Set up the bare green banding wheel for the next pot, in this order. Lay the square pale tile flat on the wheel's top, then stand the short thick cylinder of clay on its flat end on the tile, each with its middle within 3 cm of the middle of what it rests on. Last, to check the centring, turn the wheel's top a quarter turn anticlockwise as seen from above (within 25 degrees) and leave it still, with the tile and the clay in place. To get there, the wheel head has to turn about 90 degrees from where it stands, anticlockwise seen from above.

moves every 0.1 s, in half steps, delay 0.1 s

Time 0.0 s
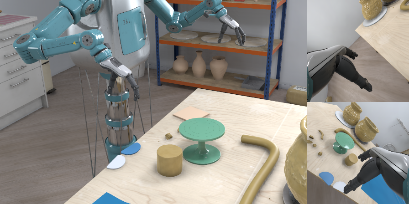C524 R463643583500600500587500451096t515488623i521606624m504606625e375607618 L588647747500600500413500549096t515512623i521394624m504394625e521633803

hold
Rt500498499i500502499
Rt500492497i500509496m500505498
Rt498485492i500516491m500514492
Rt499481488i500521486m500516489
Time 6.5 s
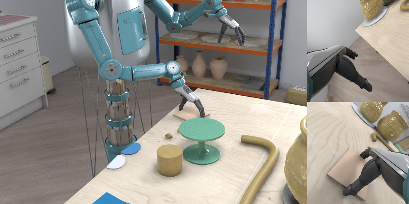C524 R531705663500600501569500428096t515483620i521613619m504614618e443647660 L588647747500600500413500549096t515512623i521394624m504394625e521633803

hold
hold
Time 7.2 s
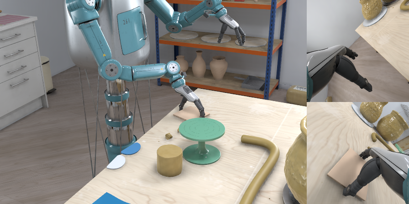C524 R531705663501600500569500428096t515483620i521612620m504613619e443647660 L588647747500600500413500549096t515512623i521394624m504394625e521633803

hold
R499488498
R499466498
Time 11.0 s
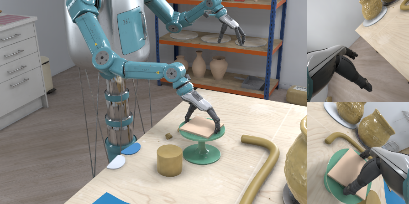C524 R533676579500600500580500441096t515485621i521613620m504614620e447624620 L588647747500600500413500549096t515512623i521394624m504394625e521633803

hold
Rt499526503i499469506
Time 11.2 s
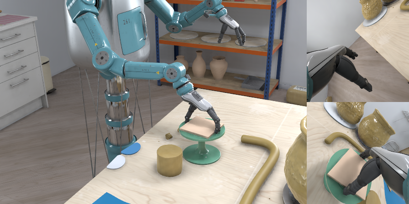C524 R533676579500600500580500441096t515485621i521613620m504614620e447625620 L588647747500600500413500549096t515512623i521394624m504394625e521633803

hold
R500502500t499513503i499485505m500495502
Rt500501500i499500500m499500500
Rt500499499i500501499m500501499
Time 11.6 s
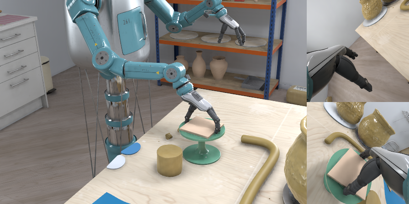C524 R533676579500600500580500441096t515484621i521614620m504615620e447625620 L588647747500600500413500549096t515512623i521394624m504394625e521633803

Rt500499499i500501499m500501498
Rt500498499i500501499m501502498
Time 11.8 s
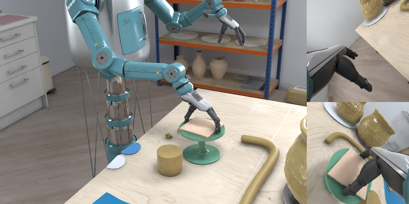C524 R533676579500600500580500441096t515483620i521616618m504616619e447625620 L588647747500600500413500549096t515512623i521394624m504394625e521633803

Rt500497498i500502498m500503498
Rt500492495i500506495m500507495
Rt502491495m500506497
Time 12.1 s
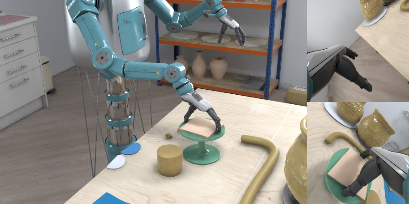C524 R533676579499600500580501441096t515481619i521617618m504617617e447625620 L588647747500600500413500549096t515512623i521394624m504394625e521633803

Rt499494496i500503498m500503499
R497492499t499498498m500499501
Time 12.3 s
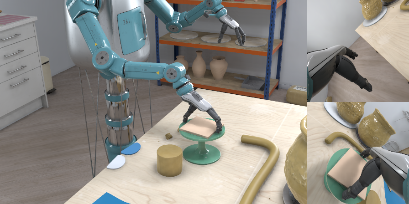C524 R533676579499600500580501441096t516475616i521621614m504622614e447625620 L588647747500600500413500549096t515512623i521394624m504394625e521633803

R494476496
R478464483t500504503i500496503m500495504
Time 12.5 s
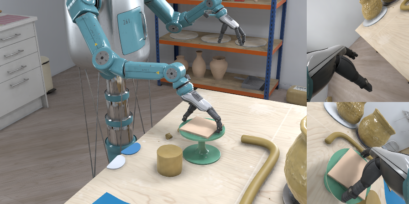C524 R533676579499600500580501441096t515473614i521621614m504622615e446624620 L588647747500600500413500549096t515512623i521394624m504394625e521633803

R454464462t501505503i500496503
R430476445i500496504m500496504
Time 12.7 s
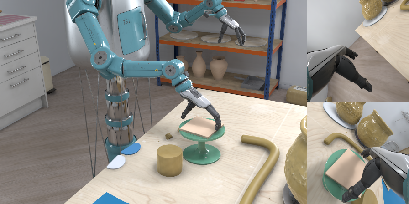C524 R531672578499600500580500441096t515474615i521620615m504621616e444624619 L588647747500600500413500549096t515512623i521394624m504394625e521633803

R419490439i500496503m500495503
R418504437t500501501i500495504m500495503
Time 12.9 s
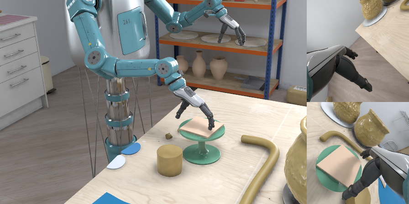C524 R524669572499600500580500441096t515477617i521618617m504618619e438623615 L588647747500600500413500549096t515512623i521394624m504394625e521633803

R420516436t500501501i500496502
R429530443500500500500t500502501i500497501
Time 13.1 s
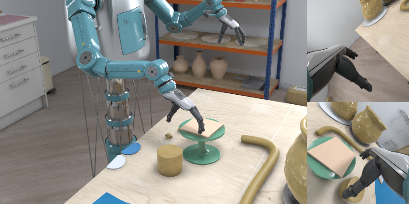C524 R515669565500600500581500441096t515479618i521615619m504614621e432622613 L588647747500600500413500549096t515512623i521394624m504394625e521633803

R446544458i500497501
R467546476t500507502i500493502m500497500
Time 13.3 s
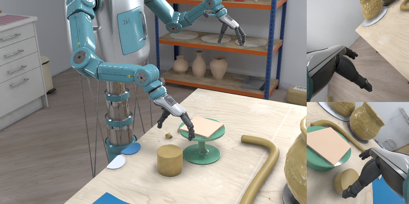C524 R507672559500600500581500441096t515479618i521612620m504613622e427622612 L588647747500600500413500549096t515512623i521394624m504394625e521633803

R488540490t500500501i501500500m499500500
R499526498t500505502i500496501m500497501
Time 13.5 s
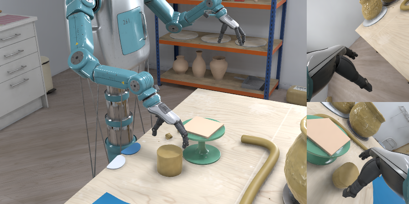C524 R503677556500600500581500441096t515482619i521610621m504612622e426622612 L588647747500600500413500549096t515512623i521394624m504394625e521633803

R500512500t500498500i500504499m500502500
hold
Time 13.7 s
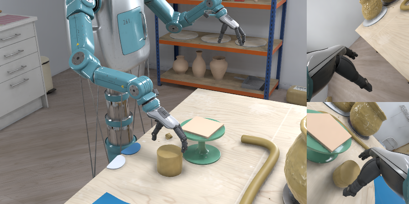C524 R503681556500600500581500441096t515484620i521608622m504611622e427623612 L588647747500600500413500549096t515512623i521394624m504394625e521633803

Rt500497499
hold
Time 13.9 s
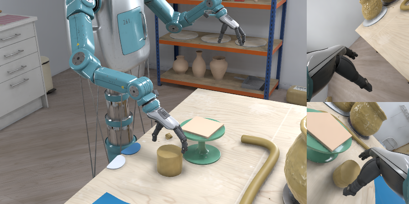C524 R503681555500600500581500441096t515482620i521612621m504613622e427623612 L588647747500600500413500549096t515512623i521394624m504394625e521633803

R500508500
R500520500
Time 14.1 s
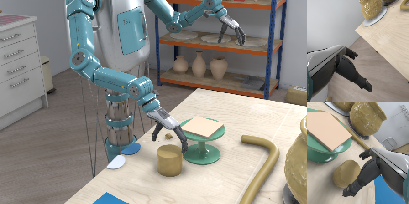C524 R503681555500600500581500441096t515482620i521612621m504613622e427623612 L588647747500600500413500549096t515512623i521394624m504394625e521633803

R500534500
R500544500
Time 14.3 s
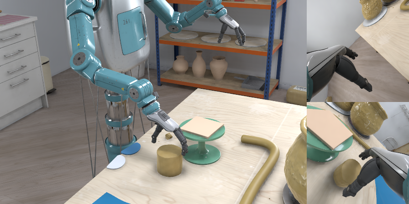C524 R503684555500600500581500441096t515482620i521612621m504613622e427623613 L588647747500600500413500549096t515512623i521394624m504394625e521633803

R501544502499500498500
R500532500
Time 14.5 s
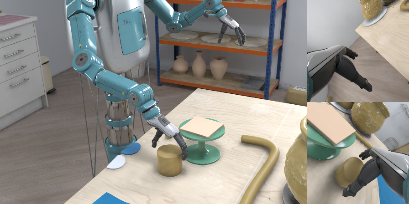C524 R503689555500600500581500441096t515482620i521612621m504613622e429624614 L588647747500600500413500549096t515512623i521394624m504394625e521633803

R498520501
hold
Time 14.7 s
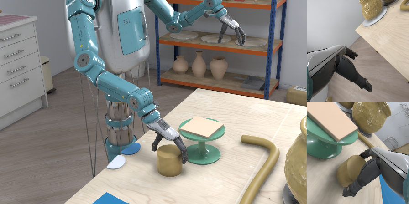C524 R503692555500600500581500441096t515482620i521612621m504613622e430625615 L588647747500600500413500549096t515512623i521394624m504394625e521633803

hold
R500500500t500503502i500496502m500497502
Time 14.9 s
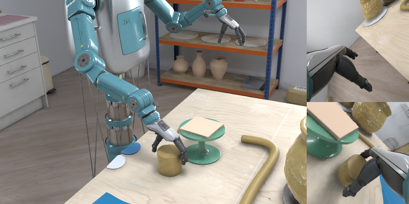C524 R503692556500600500581500441096t515482620i521612621m504613622e431625615 L588647747500600500413500549096t515512623i521394624m504394625e521633803

Rt500508504i500491504m500491503
Rt500512504i500487504m500487503
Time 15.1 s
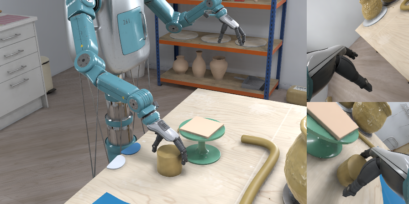C524 R503692556500600500581500441096t515483621i521610622m504612623e431625615 L588647747500600500413500549096t515512623i521394624m504394625e521633803

Rt500513503i500489503m500488502
Rt500510502i500504499m500490501
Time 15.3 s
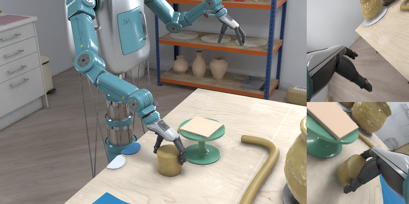C524 R503692555501600500581499441096t515491624i521602625m504603625e431625615 L588647747500600500413500549096t515512623i521394624m504394625e521633803

Rt500504500
Rt500490497i500499500m500501500
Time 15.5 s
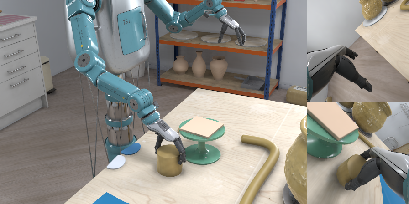C524 R503692555500600500581500441091t515496624i521606624m504598625e431625615 L588647747500600500413500549096t515512623i521394624m504394625e521633803

Rt500503500i499480504m500496500
Rt501522502i499473504m500489500
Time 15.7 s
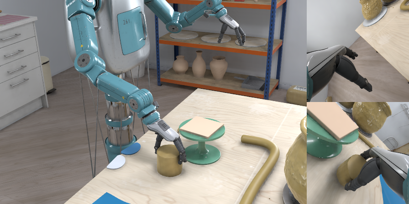C524 R503692556501600500581499441095t515492623i521604624m504599625e431625615 L588647747500600500413500549096t515512623i521394624m504394625e521633803

Rt501539501i499469502m500484499
hold
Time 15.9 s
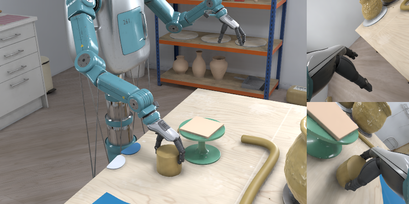C524 R503692555501600500581499441083t515496624i521595626m504595625e431625615 L588647747500600500413500549096t515512623i521394624m504394625e521633803

R498500501t502542500i499468497m500480498
R498484501
R498460501
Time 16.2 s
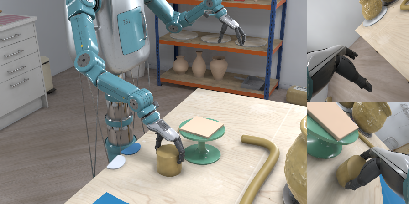C524 R503692556501600500581499441083t515497624i521594626m504595625e431625615 L588647747500600500413500549096t515512623i521394624m504394625e521633803

R503422497
R506394498
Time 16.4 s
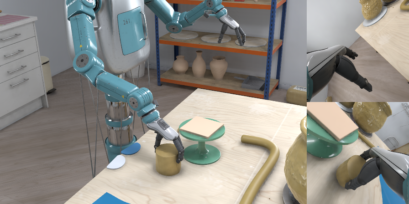C524 R502690556500600500581500441083t516497625i521594625m503594625e429625615 L588647747500600500413500549096t515512623i521394624m504394625e521633803

R508378503
R512378508
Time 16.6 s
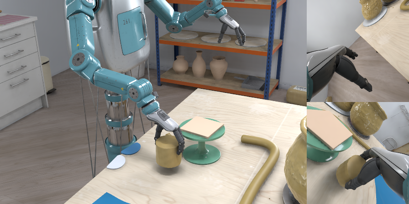C524 R503679556500600500581500441083t516497625i521594625m503594625e426623612 L588647747500600500413500549096t515512623i521394624m504394625e521633803

R523384517
R538396528500500500500
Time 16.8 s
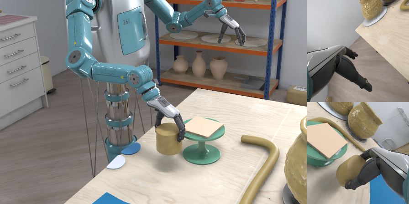C524 R504667556500600500580500441082t516497625i521594625m503594625e424620610 L588647747500600500413500549096t515512623i521394624m504394625e521633803

R559420544
R577450556
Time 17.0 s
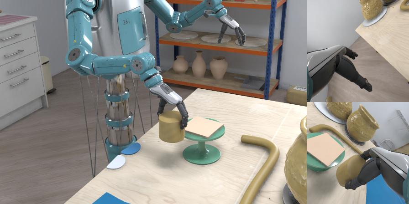C524 R507657559500600500580500441082t516497625i521594625m503594625e425618609 L588647747500600500413500549096t515512623i521394624m504394625e521633803

R584480564t500541500m502480498
R584498564
